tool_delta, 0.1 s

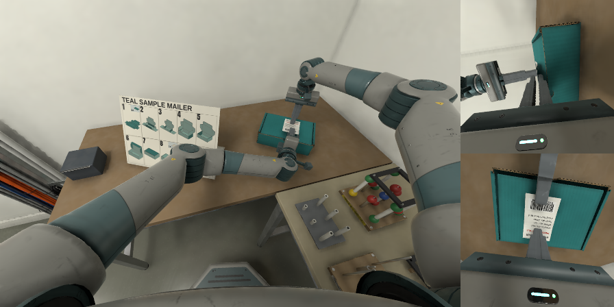R 313 538 660, 2 100 5, -94 0 35, 0. L 286 535 577, 35 16 92, -6 99 -15, 8. Base. Head -2 50. Camera 628, 0 77 64, 100 0 0

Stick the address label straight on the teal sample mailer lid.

R500500503500500500502 L499502487500500500501 B500500500
